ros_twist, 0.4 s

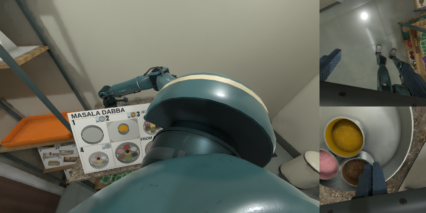R 506 -395 888, 1 0 -100, -90 43 0, 3. L 439 330 1263, 0 0 -100, 0 -100 0, 110. Base. Head -66 43. Camera 63 -76 1442, 30 -67 -68, -91 -41 0

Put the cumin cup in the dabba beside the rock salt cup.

right_twist: {linear: {x: 0.000, y: 0.000, z: -0.001}, angular: {x: 0.00, y: 0.00, z: 0.00}}
right_gripper: {position: 0.014}
left_twist: {linear: {x: 0.000, y: 0.000, z: 0.000}, angular: {x: 0.00, y: 0.00, z: 0.00}}
left_gripper: {position: 0.110}
cmd_vel: {linear: {x: 0.000, y: 0.000}, angular: {z: 0.000}}
head: {pan: 0.00, tilt: 0.00}
